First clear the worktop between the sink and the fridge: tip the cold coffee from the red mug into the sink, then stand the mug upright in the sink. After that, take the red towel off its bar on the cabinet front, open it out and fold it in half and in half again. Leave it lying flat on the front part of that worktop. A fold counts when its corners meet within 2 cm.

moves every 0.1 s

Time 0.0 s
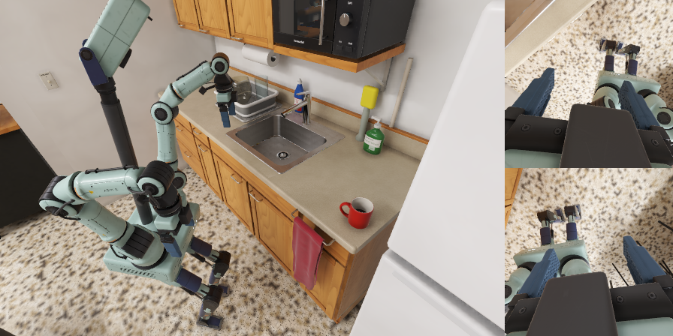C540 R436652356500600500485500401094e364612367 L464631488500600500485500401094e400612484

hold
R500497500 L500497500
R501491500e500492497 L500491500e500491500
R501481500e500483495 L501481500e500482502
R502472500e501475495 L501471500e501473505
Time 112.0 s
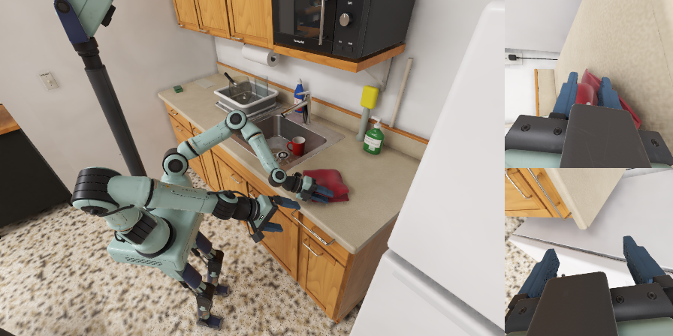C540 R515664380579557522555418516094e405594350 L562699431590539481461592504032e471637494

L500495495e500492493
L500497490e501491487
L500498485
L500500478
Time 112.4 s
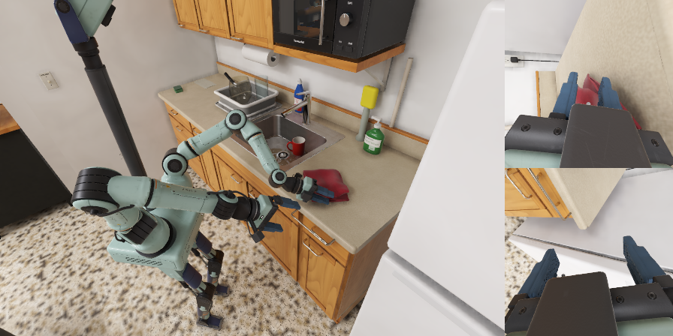C540 R515664380579557522555418516094e405594350 L562698428590539481461592504032e471635490

L500499475
L499495475499499501500
L498490478498498502500
L495481484496496504500
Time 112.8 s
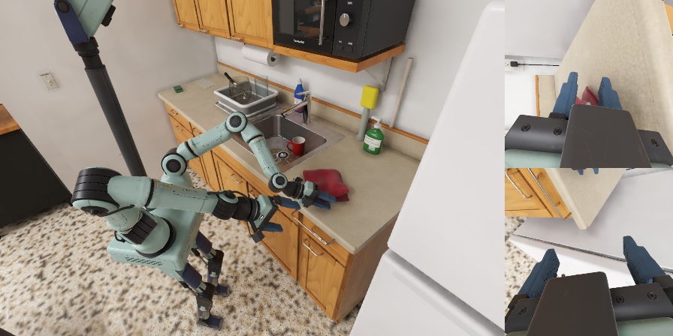C540 R515664380579557522555418516094e405594350 L562696420590540482460592502032e473634484

L492472490494494506512e492479493
L486462497491492508500e486470499
L478457501489490509519e480465503
L468455506488489509500e473459507
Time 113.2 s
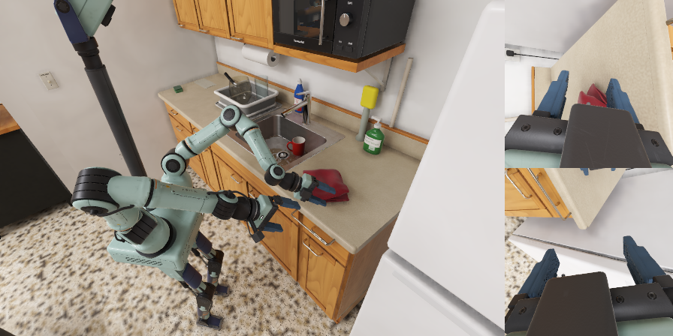C540 R515664380579557522555418516094e405594349 L557684419588546486453587489056e469626483

L460454509487488509512e467457510
L452454511486488508500e461455513
L449454513486488508500e456455513
L449458512486489508500e454458512
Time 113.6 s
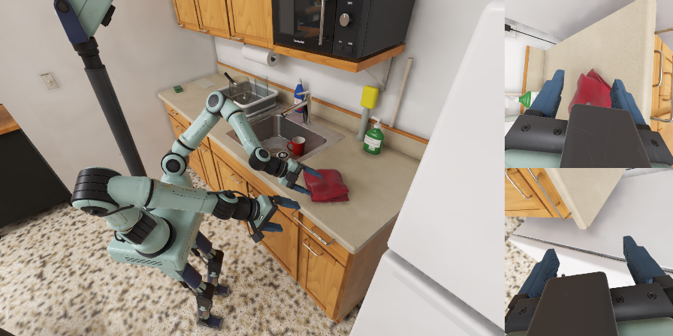C540 R515664380579557522555418516094e405594350 L541668423585552490447579469068e457611487

L454462511487489507500e455464509
L463471509490491506500
L473479506493494504503
L485488504
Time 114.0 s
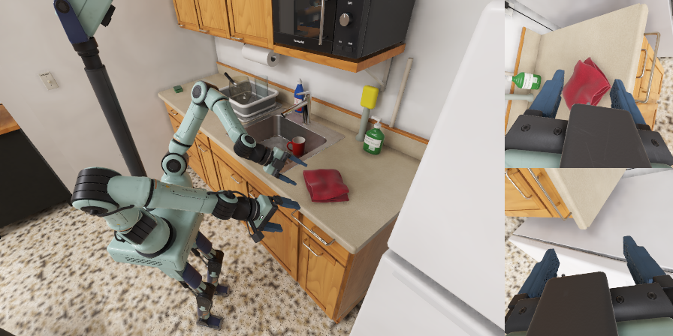C540 R515664380579557522555418516094e405594350 L529659426582557492446572456068e444601490

hold
hold
L500500500500500500503
hold
hold
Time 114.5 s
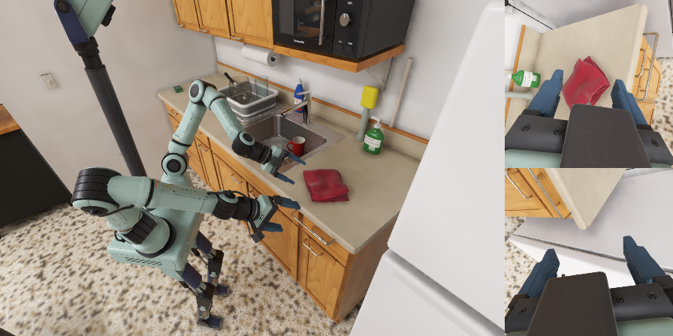C540 R515664380579557522555418516094e405594350 L528658426582557492446571455071e442599490

hold
hold
L504503502497496502497
L509506506493492504494
L517511512487484508500
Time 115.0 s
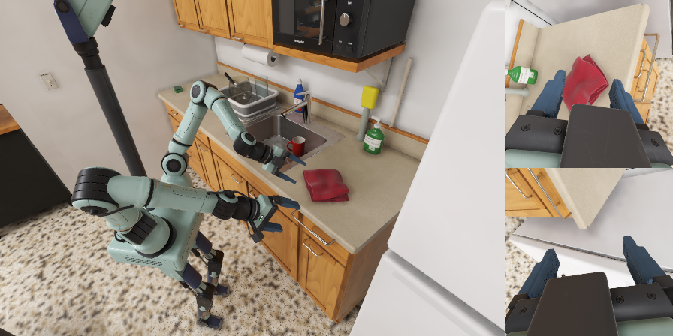C540 R515664380579557522555418516094e405594350 L530659427581559493446568449065e443600490

L524516518482478511500
L531520522477471514500
L534524525474468516495
L536525526472466517500
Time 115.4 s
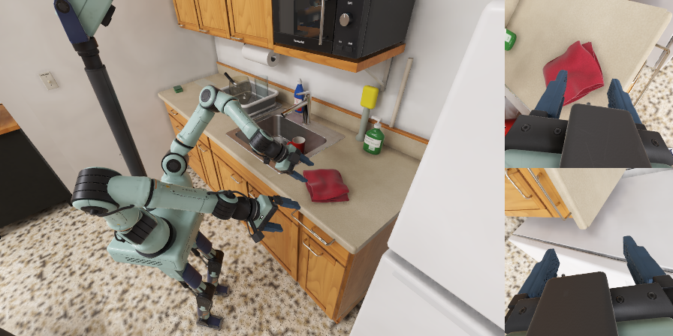C540 R515664380579557522555418516094e405594350 L540665434570571501458542420060e451606489

L536525525471465517500
L534524523473467516500
L531521520476470514500
L524517516481477511500
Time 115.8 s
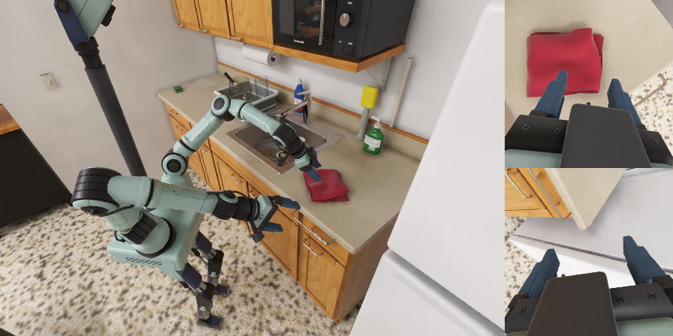C540 R515664380579557522555418516094e405594350 L550672441556583502484513402060e461616488

L517511511486483507500
L509506507492490504500
L504503503
hold
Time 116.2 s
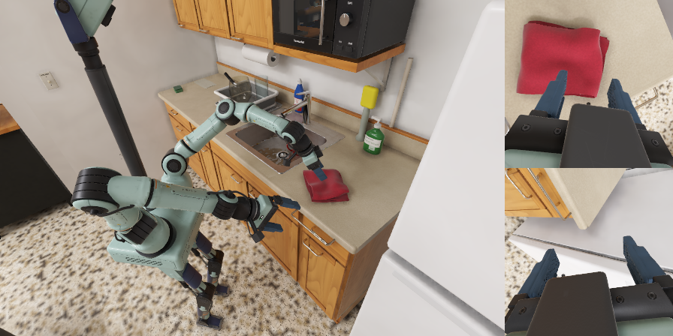C540 R515664380579557522555418516094e405594350 L555675444550587499499500400060e465621488

hold
hold
L506503500500501499497
L514508500500500498500
L527516499500500497497
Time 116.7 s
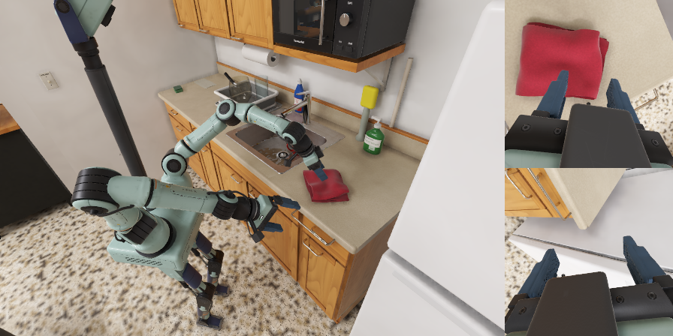C540 R515664380579557522555418516094e405594350 L556676443551586499499500400057e466622487

L538522498500500496500
L544527498500500495500
L545529499500500494500
L538530500
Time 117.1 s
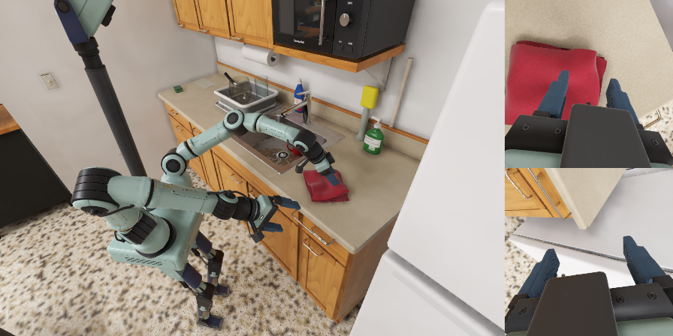C540 R515664380579557522555418516094e405594350 L569684443554584499499500400056e473632481

L530529499500500496500
L520528500
L513527500
L509526500
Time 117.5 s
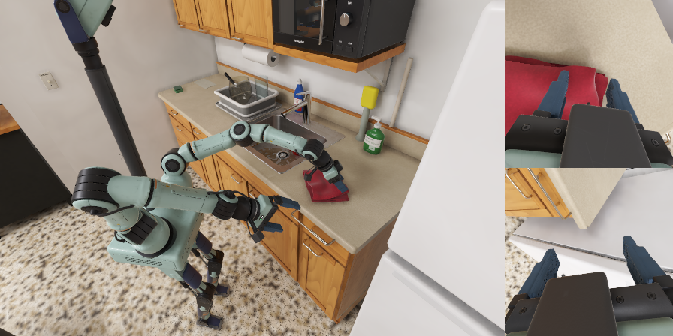C540 R515664380579557522555418516094e405594350 L578694442557582499499499400056e477642476

L507524500
L505520500
L504514500
L502508500
